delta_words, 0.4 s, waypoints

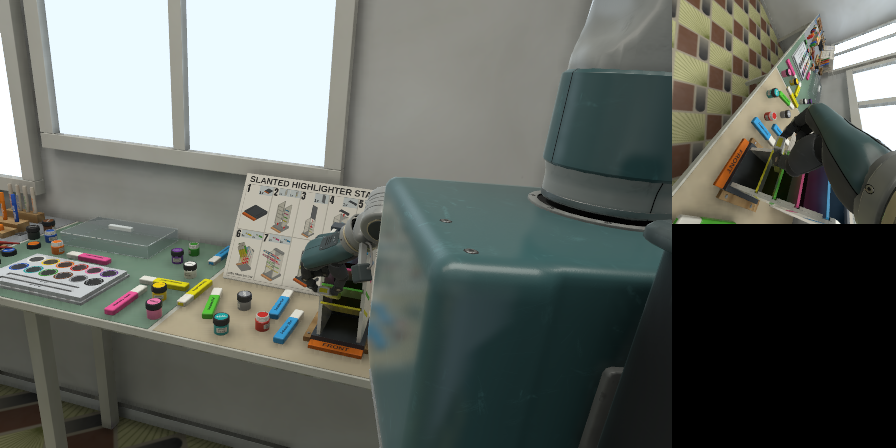R 8 378 747, 10 89 44, -98 0 22, 11, tips 15 28 124, 15 63 126, 7 45 63, -10 43 56, -22 42 51. Base. Camera 542, 3 32 95, 100 -8 0

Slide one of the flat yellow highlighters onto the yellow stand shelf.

R right 4 down 25 away 30 tipaway 0 close 11t500503499i500497499m500500500r500500500l501499501 B500500500
